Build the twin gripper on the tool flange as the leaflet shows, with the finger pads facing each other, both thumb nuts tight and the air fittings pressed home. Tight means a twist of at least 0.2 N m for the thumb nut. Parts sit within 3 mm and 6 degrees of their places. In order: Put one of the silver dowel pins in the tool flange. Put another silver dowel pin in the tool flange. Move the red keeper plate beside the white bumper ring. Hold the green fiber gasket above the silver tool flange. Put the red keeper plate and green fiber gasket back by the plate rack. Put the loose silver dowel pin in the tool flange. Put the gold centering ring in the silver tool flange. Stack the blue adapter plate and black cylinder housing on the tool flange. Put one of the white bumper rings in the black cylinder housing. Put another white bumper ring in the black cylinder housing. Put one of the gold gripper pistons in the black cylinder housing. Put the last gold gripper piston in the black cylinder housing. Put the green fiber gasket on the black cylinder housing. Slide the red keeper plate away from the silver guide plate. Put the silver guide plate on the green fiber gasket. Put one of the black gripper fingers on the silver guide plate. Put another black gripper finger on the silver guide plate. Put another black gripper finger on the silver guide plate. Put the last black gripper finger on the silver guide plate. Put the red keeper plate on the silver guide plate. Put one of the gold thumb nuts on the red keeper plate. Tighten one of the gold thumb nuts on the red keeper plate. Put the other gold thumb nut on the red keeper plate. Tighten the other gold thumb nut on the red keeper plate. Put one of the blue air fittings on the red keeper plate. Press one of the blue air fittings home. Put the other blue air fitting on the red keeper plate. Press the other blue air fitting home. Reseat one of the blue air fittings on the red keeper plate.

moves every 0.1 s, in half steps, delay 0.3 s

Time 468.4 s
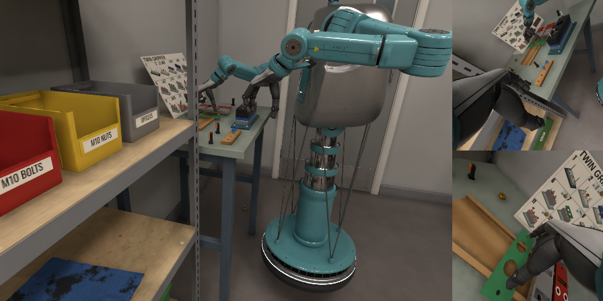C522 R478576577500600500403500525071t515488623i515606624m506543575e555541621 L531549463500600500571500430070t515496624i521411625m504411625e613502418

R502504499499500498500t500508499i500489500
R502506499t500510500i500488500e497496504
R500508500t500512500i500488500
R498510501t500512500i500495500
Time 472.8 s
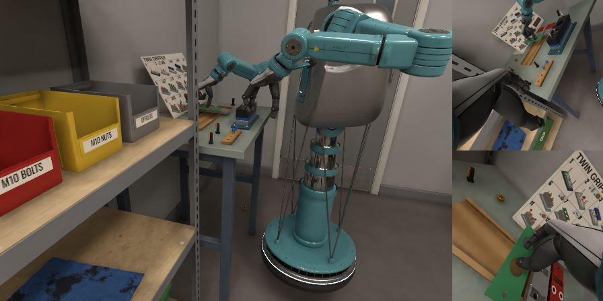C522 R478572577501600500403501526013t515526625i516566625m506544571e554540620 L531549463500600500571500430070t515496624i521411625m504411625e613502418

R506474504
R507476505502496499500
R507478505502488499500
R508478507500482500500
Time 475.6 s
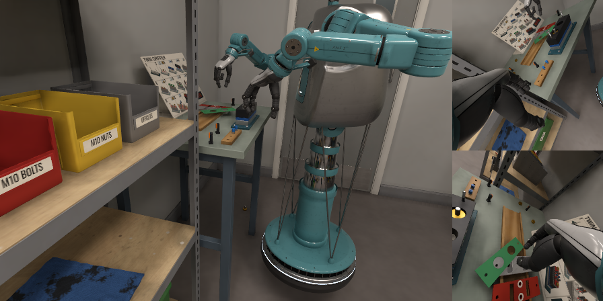C522 R500550592500600500423500436012t515528624i515566625m506544573e565532654 L531549463500600500571500430070t515496624i521411625m504411625e613502418

R519498513500478500500
R520498515499476498500
R522498514499478498500
R522498514500478500500
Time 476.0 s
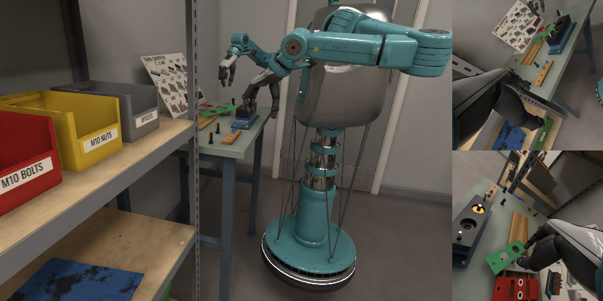C522 R505550595499600500435500424012t515528624i515566625m506544574e568530658 L531549463500600500571500430070t515496624i521411625m504411625e613502418

R522498514500476500500
R523498511500476500500
R521500512500478500500
R521500512499478498500
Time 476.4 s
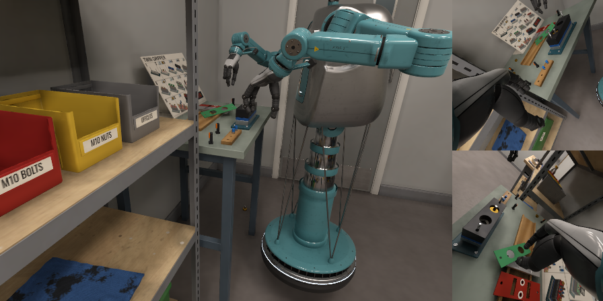C522 R510549598499600500450500414012t515528624i515566625m506544574e571529661 L531549463500600500571500430070t515496624i521411625m504411625e613502418

R519500511499482498500
R513500509502488499500
R508498503502494499500
R502498499500498500500
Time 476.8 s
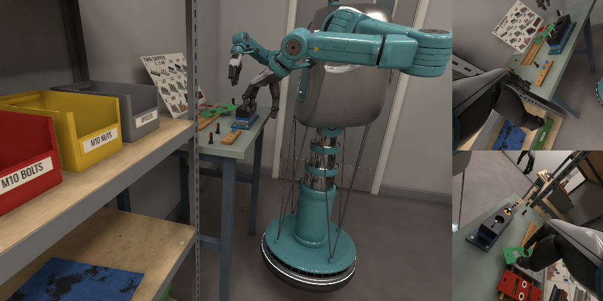C522 R515549600499600500466499406012t515528624i515566625m506544574e573528664 L531549463500600500571500430070t515496624i521411625m504411625e613502418

hold
hold
hold
Rt499496501i501504501m500500504
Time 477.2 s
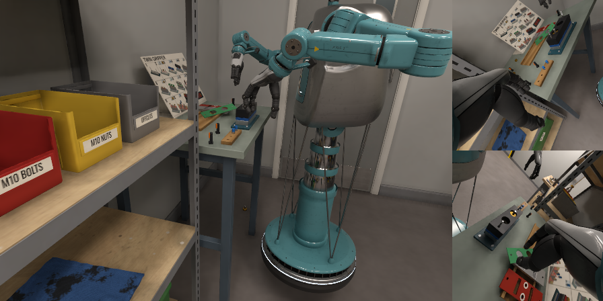C522 R517549602500600500471500404012t515528624i515566625m506544574e574527664 L531549463500600500571500430070t515496624i521411625m504411625e613502418

Rt499485502i500515503m499504521
Rt500471501i503526502m497525543
Rt501468499i505527500m499548545
Rt501476498i506525497m499558530
Ri506516497m503542511
Rt500492498m502518502
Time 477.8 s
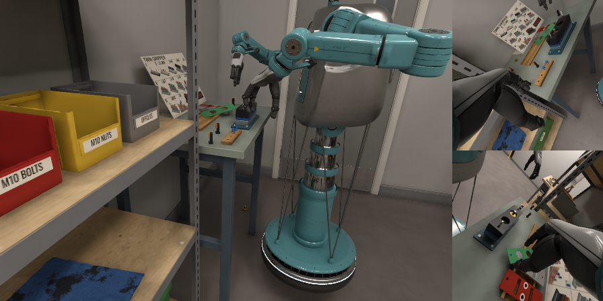C522 R517549602500600500471500404033t515515626i515580628m505547595e574527664 L531549463500600500571500430070t515496624i521411625m504411625e613502418

Rm502507499
hold
R498502501t500503501i501495501m500499499
R488504508t500510501i500489501m500492500
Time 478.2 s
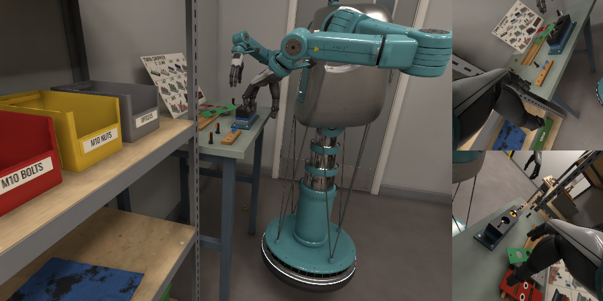C522 R517549602500600500471500404096t516491624i523604625m506603626e574527664 L531549463500600500571500430070t515496624i521411625m504411625e613502418

R476508514t500511501i500486501m500488500
R461514521t499512500i500488500m500488500
R453520527t499511500i500496500m500488500
R449524529t500505500i500496500m500495500
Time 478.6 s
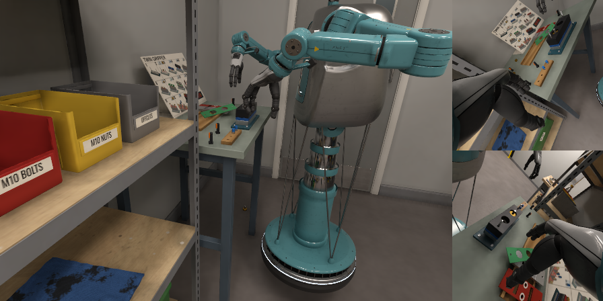C522 R516549602500600500471500404095t516491624i524600625m507603625e574527664 L531549463500600500571500430070t515496624i521411625m504411625e613502418

R449528529502500499500t500505500i500497500m500495500
R453534527t500503500i500498500m499500500
R456538523500500500500t500502500m500498500
R461546521t500502500i500499500
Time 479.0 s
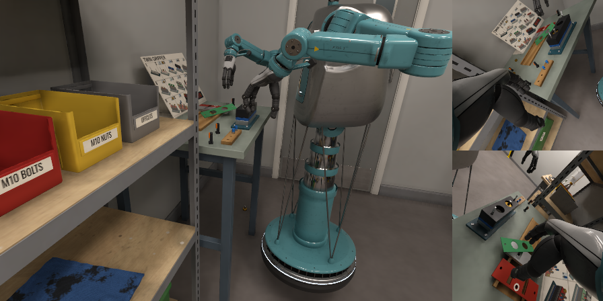C522 R505554608500600500471500404068t515505624i523589626m506589625e569527661 L531549463500600500571500430070t515496624i521411625m504411625e613502418

R465550519t500502500m500498500
R470554517t500501500i501500500m500499500
R475554512t500499500i500499500
R483546506t500499500
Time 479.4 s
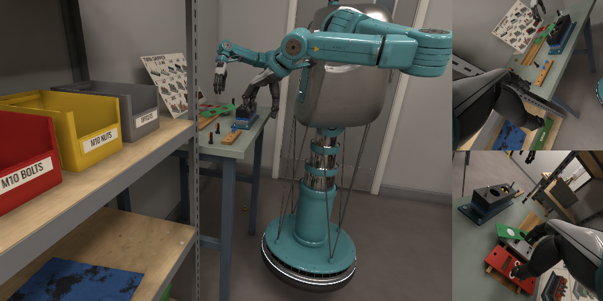C522 R496562613501600500471500404065t515507624i524587626m506587625e566528657 L531549463500600500571500430070t515496624i521411625m504411625e613502418

R489534505502500499500
R495520503
R498506501
hold
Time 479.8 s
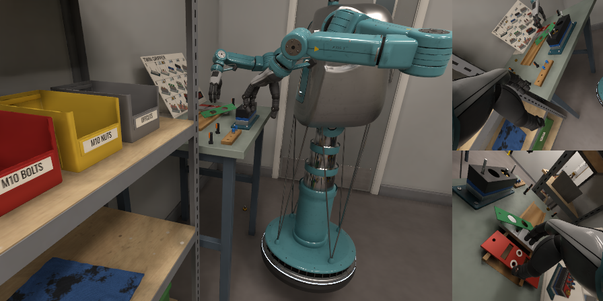C522 R491574615501600500471500404063t515508624i524586626m506586625e563530653 L531549463500600500571500430070t515496624i521411625m504411625e613502418

hold
R499508503
R499516503499500503500
R498518501
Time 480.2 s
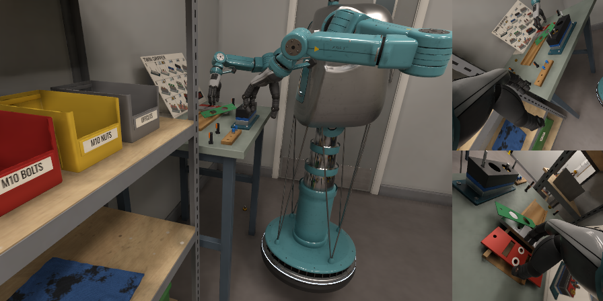C522 R490575616501600500471501404063t515508624i524586626m506586625e562531652 L531549463500600500571500430070t515496624i521411625m504411625e613502418

R501518502
R501516502
R501516502
R501514502
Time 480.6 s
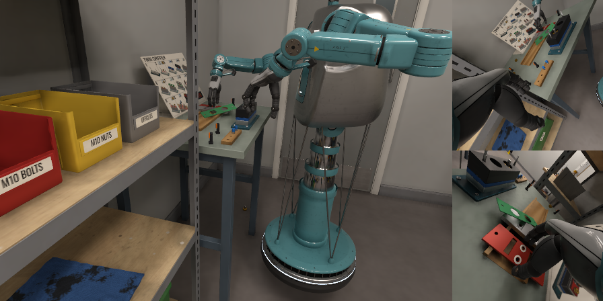C522 R490578616500600500471500404063t515508624i524586626m506586625e563532652 L531549463500600500571500430070t515496624i521411625m504411625e613502418

R500514500
R501514502m500502500
Rt500503500i500498500m500501501
R503514501t500505500i500496500
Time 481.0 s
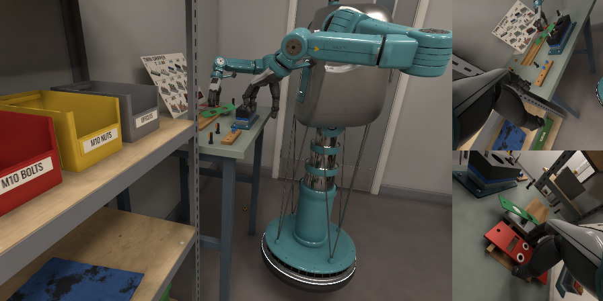C522 R490580617500600499471499404062t515508624i524586626m506584625e563532652 L532549463500600500571500430070t515496624i521411625m504411625e613502418

Rm500500501
Rt500505500i500496500
Rt500503500i500499500m500498500
Rt500505500i500499500m499497500
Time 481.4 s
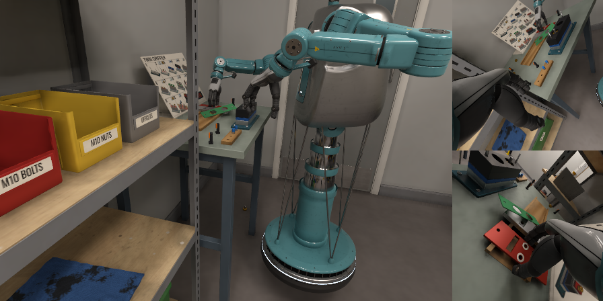C522 R490581617499600498471498404059t515511624i524584626m507585625e564533652 L532549463500600500571500430070t515496624i521411625m504411625e613502418

Rt500505500i500497500m499495500
hold
Rt500505500i500496500m500495500
Rt500505499
Ri500495499
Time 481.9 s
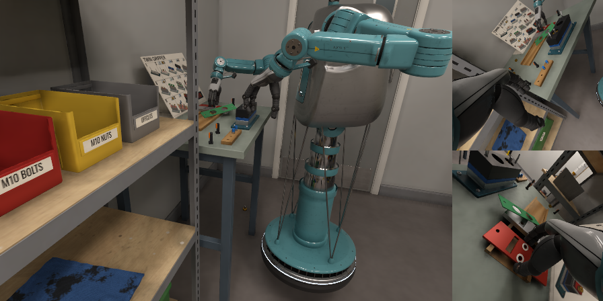C522 R490581617499600498471498404053t515515625i524582626m507584625e564533652 L532549463500600500571500430070t515496624i521411625m504411625e613502418

Rt500505499
Rm500497500
R503512501i499497500
R504508503
R504504505
R503502507t501506500i500496500
R504502509
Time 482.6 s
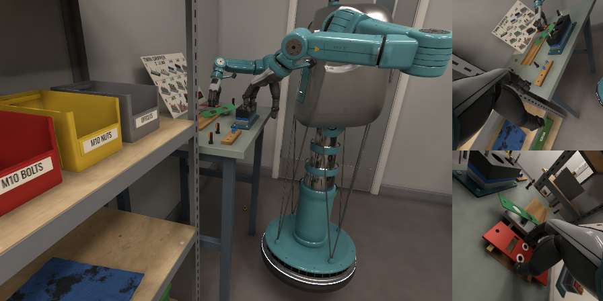C522 R490581617499600498471498404051t515515624i524581625m507581625e564533652 L532549463500600500571500430070t515496624i521411625m504411625e613502418

R503502512
R503502510t500504500i500497500
R503504505t500501500i500499500m500499500
Rt500499500i500501500m500501500
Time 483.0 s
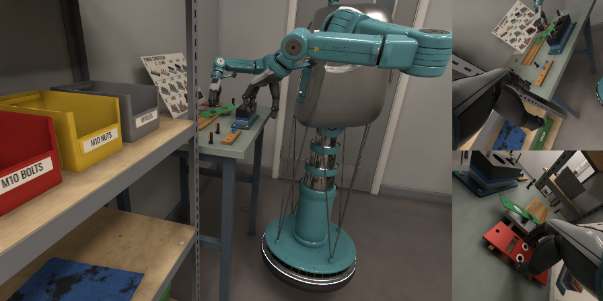C522 R490581618500600499471499404050t515516624i524581625m507581625e564532652 L531549463500600500571500430070t515496624i521411625m504411625e613502418

Rt500498500i500502500m500502500
Rt500497500i500502500m500502500
Rt500497500i500502500m500503500
Rt500497500i500503500m500503500
hold
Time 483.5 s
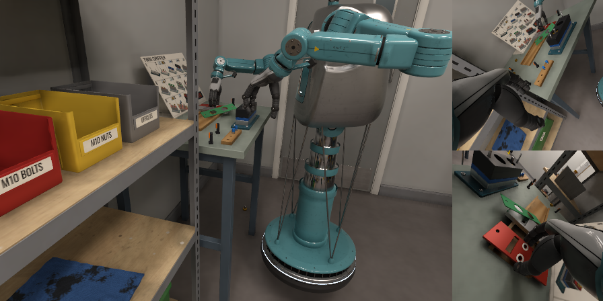C522 R491581619500600500471500404054t515515624i524583625m507583625e564532652 L531549463500600500571500430070t515496624i521411625m504411625e613502418

Rt500497500i500501500m500501500
Rt500497500i500499500m500499500
hold
R498502501
R498506501
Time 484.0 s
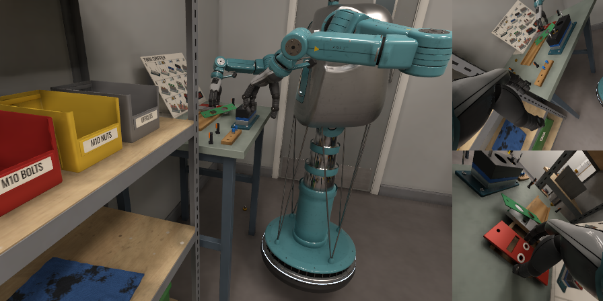C522 R491581619500600500471500404061t515510625i524586625m507586625e564532652 L531549463500600500571500430070t515496624i521411625m504411625e613502418

R500506500
R502506499
hold
hold
Rt500502500i500497500m500497500
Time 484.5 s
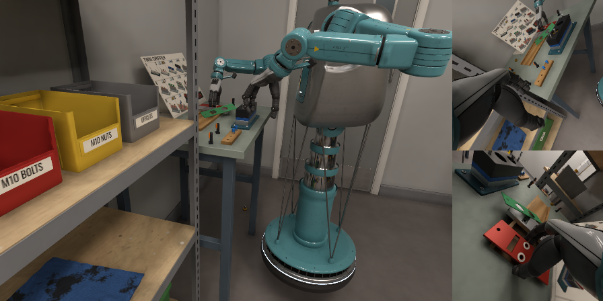C522 R491582619500600500471500404061t515509625i524585625m507585625e564532652 L531549463500600500571500430070t515496624i521411625m504411625e613502418

Rt500505500i500495500m500495500
Ri500495500
Rt501500500i500499500m499500500
Rt500504500i500499500m500499500
Rt501511499i499495500m500496499
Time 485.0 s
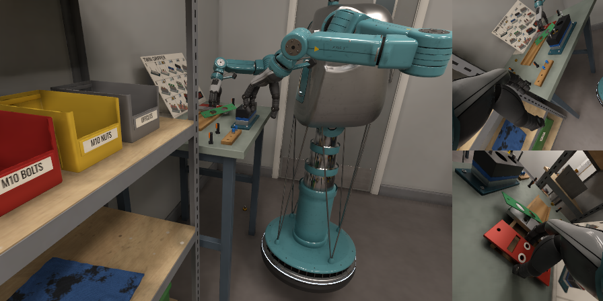C522 R491582619500600500471500404055t515512625i524582625m507582625e564533652 L531549463500600500571500430070t515496624i521411625m504411625e613502418

Rt501518498i499492500m500492499
hold
Rt501517498i500490499m500490499
Rt501514498m500492499
Rt501512498i500492499m500493499
Rt500510499i499494499m500495499
Rt500508499i499496499m499496499
Rt500506500i499497500m499497500
R500496500t500505500i500497500m500498500
R500494500
R500488500t501507499i500496500m500497499
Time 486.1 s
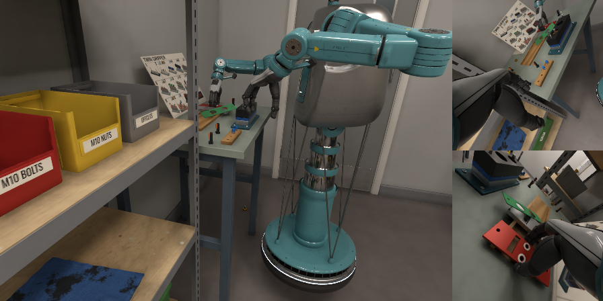C522 R491582619500600500471500404052t515513624i524580625m506580625e564533652 L531549463500600500571500430070t515496624i521411625m504411625e613502418

R500484500t501508499m500496499
R500482500t501509499
R500482500
R500482500t500508499
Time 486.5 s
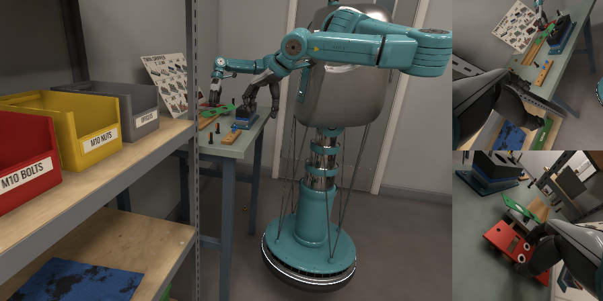C522 R491581619500600500472500404052t515513625i524580626m506580625e564532652 L531549463500600500571500430070t515496624i521411625m504411625e613502418

R502482499
R502484499
R502484499
R501482497
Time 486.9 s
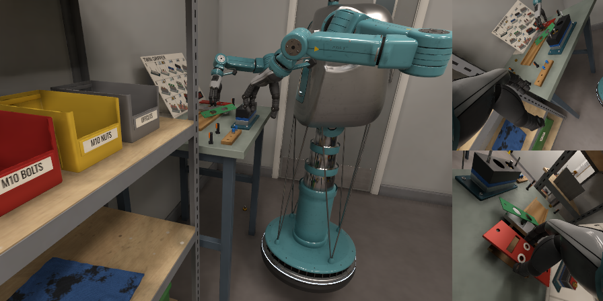C522 R491577619500600500471500404052t515513624i524580626m507580625e564531654 L531549463500600500571500430070t515496624i521411625m504411625e613502418

R499482498
R500484500500502500500
R502484499500504500500
R504486498500510500500t500507500e509494514
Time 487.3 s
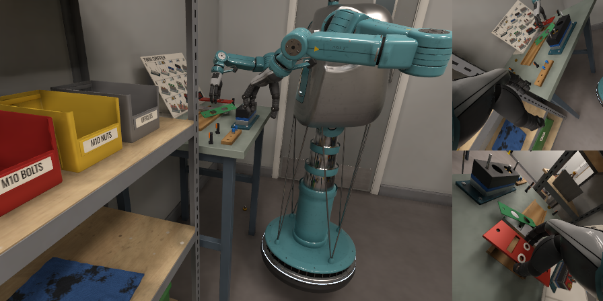C522 R491573619500600500471500404052t515513624i524580626m507580625e564530654 L531549463500600500571500430070t515496624i521411625m504411625e613502418

R504486498499518498500
R504484498500520500500
R504484498500520500500
R503484496500520500500
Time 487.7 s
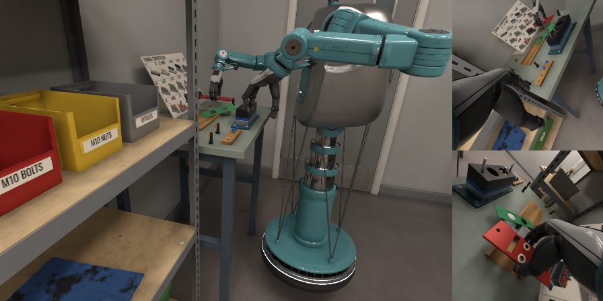C522 R492570619500600500466500406052t515513624i524580626m507580625e565529656 L531549463500600500571500430070t515496624i521411625m504411625e613502418

R503484496500520500500
R504484498500520500500
R505484497500520500500
R505486496498520501500
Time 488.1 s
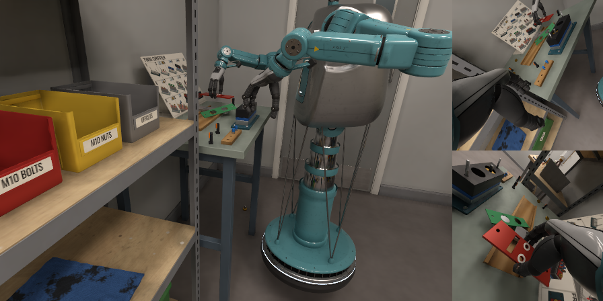C522 R492567618501600500452501412052t515513625i524580626m507580625e568529659 L531549463500600500571500430070t515496624i521411625m504411625e613502418

R505486496498520501500
R506486495500520500500
R505486493500520500500
R506486495500520500500
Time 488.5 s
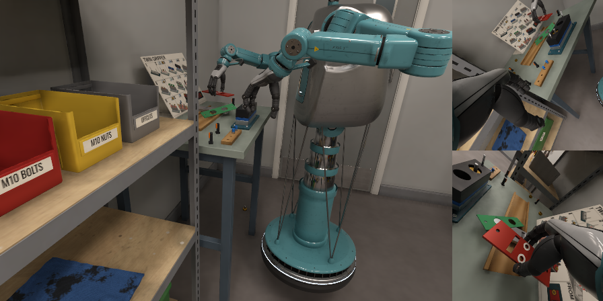C522 R494563617500600500437500422052t515513625i524580626m507580625e572530661 L531549463500600500571500430070t515496624i521411625m504411625e613502418

R506486495500520500500
R506486495500518500500
R507488492500518500500
R507488492500520500500
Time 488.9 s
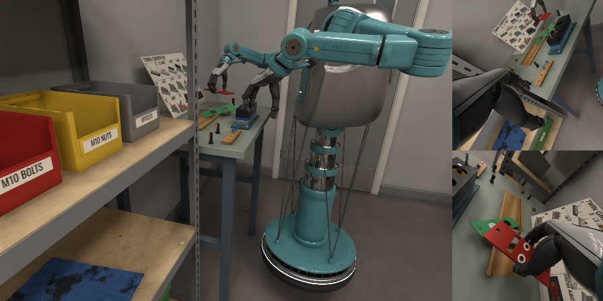C522 R495560616500600500426500433052t515513625i524580626m507580625e574530663 L531549463500600500571500430070t515496624i521411625m504411625e613502418

R509490491500520500500
R509490491500520500500
R511492490500520500500
R510492489500520500500
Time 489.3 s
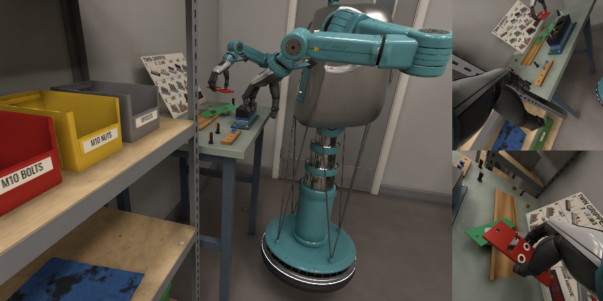C522 R496558614500600500418500443052t515513625i524580626m507580625e575530663 L531549463500600500571500430070t515496624i521411625m504411625e613502418

R510492489500520500500
R510494489500520500500
R510494489500520500500
R510494489502518499500
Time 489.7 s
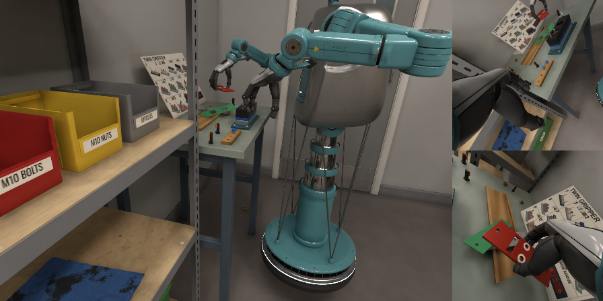C522 R498557612500600500410500456052t515513625i524580626m507580625e576531663 L531549463500600500571500430070t515496624i521411625m504411625e613502418

R510496489502518499500
R509496487500520500500
R509496487500520500500
R506498490500516500500
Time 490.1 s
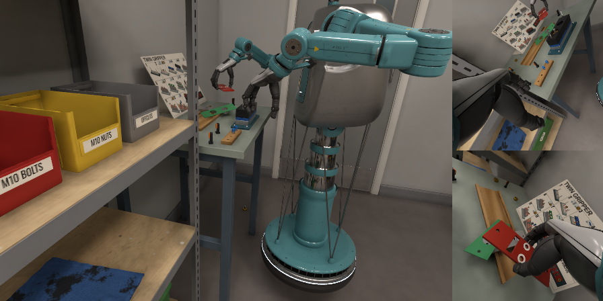C522 R501555610500600500405500470052t515513625i524580626m507580625e576532662 L531549463500600500571500430070t515496624i521411625m504411625e613502418

R505498493500510500500
R503500496500506500500
hold
R500500500
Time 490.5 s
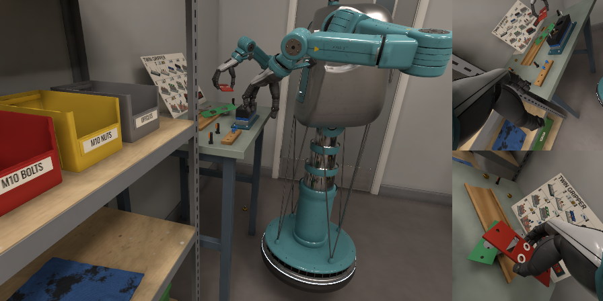C522 R502555607500600500401500483052t515513625i524580626m507580625e575535659 L531549463500600500571500430070t515496624i521411625m504411625e613502418

Rt501508499
hold
Lt500501500i500497500m500499500
Lt500506501i501492501m500494501
Lt500512500i502488500m501488501
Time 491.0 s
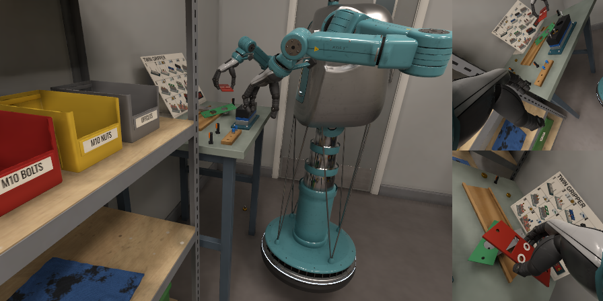C522 R502555607500600500401500484052t515513625i524580626m507580625e574535659 L531549463500600500571500430070t515496624i521411625m504411625e613502418

Lt500514498i502489499m502485500
Lt500510498i502492499m502488499
Li501494499
hold
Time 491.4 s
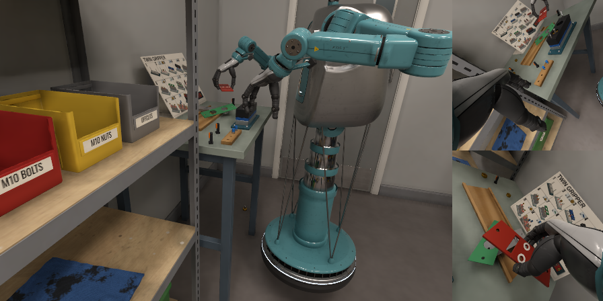C522 R502555607500600500401500484052t515513624i524580626m507580625e574535659 L531549463500600500571500430088t515505625i523401626m505403626e613502418

hold
hold
hold
L497498499500496496500
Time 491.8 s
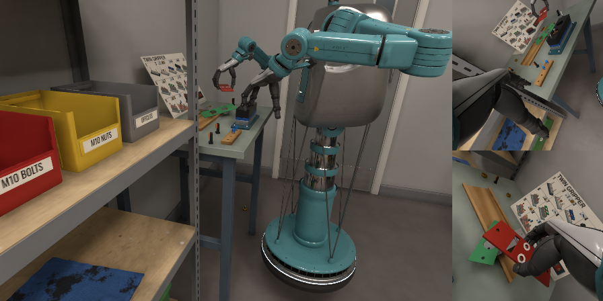C522 R502555607500600500401500484052t515513624i524580626m507580625e574535659 L531549463500600500571500430096t515512623i524395625m506394625e613502418

L493498499498492492500
L488498499499490489500e473480491
L485496501500486487500
L479494503499482485500e457470489
L475492508498478483500
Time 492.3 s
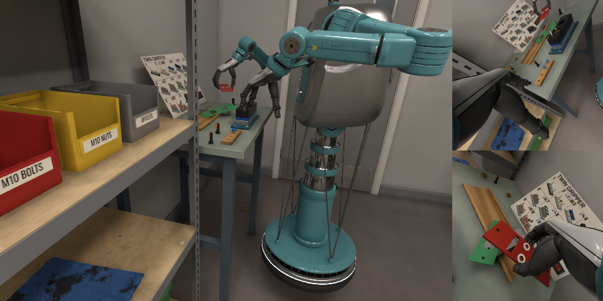C522 R502555607500600500401500484052t515513624i524580626m507580625e574535659 L531549463503600500573498432096t515512623i524396625m506394625e611501417

L470494517499474480500e434466492
Re496506502 L464496526501470479500
L459496540503468479500e416476500
Re496504502 L456498552506466480500
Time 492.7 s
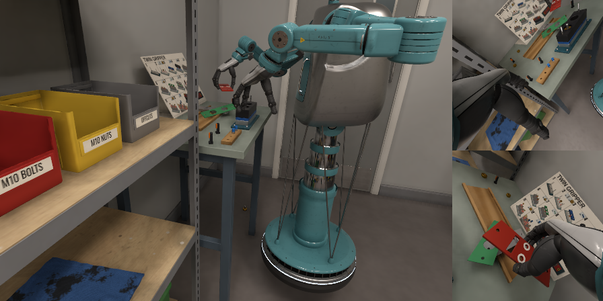C522 R503555607500600500401500484052t515513624i524580626m507580625e575534659 L526547464516599501582487444096t515512623i524396625m506394625e598494414

L455500568509464478500
L457506581513462476500e399500522
Re500498500 L457508596516458477500e403512529
L463512609519456475500
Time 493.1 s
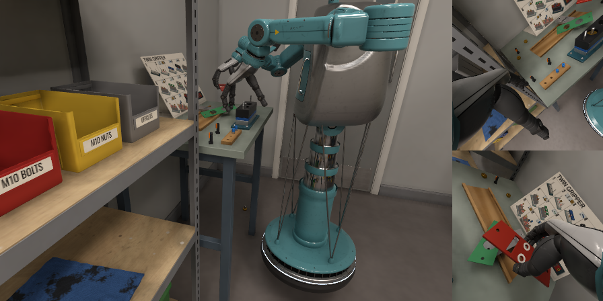C522 R502555607500600500401500484052t516513624i524580626m507580625e575534659 L519546472529595508589476462096t515512623i524396625m506394625e584491415

L468520633526448470500e398552551
L474522635526450467500e411566556
L482512629528452466500e428564559
L493510628528450462500e439568563
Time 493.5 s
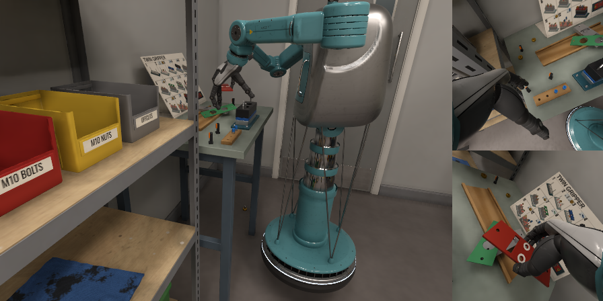C522 R503555607500600500401500484052t516513624i524580626m507580625e575535659 L510548497542585533591459489096t515512623i524396625m506394625e557496424

L499508623527450460500e452574565
L502506615527452458500e465574566
L505504607527452454500e478574564
L508500596525454455500e486572564
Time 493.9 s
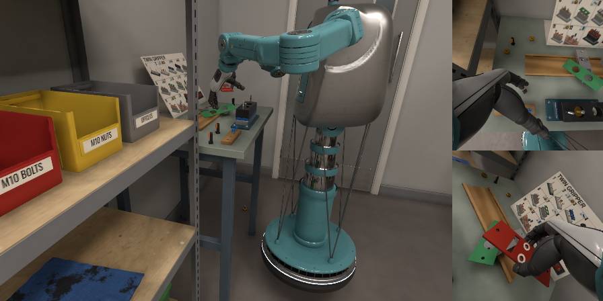C522 R502555607500600500401500484052t516513624i524580626m507580625e574535659 L507550522545566560579439508096t515512623i524396625m506394625e545507434

L509500584520458455500e495566560
L508500572519462456500e502558555
L507500561516468459500e506552550
L508500549514472464500e509546542
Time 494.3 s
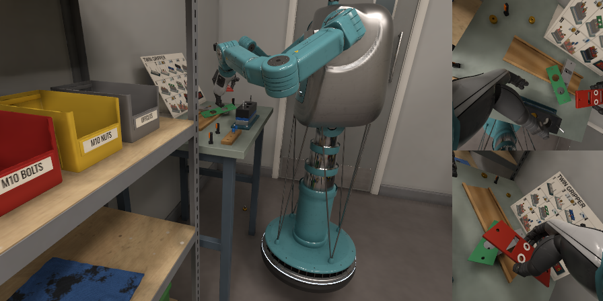C522 R502555607500600500401500484052t516513624i524580626m507580625e574535659 L507550547536538585549415516096t515512623i524396625m506394625e540523448

L506500539512476470500
L505500529508482476500e509526527
L502498519505488482500
L502500508502494490500
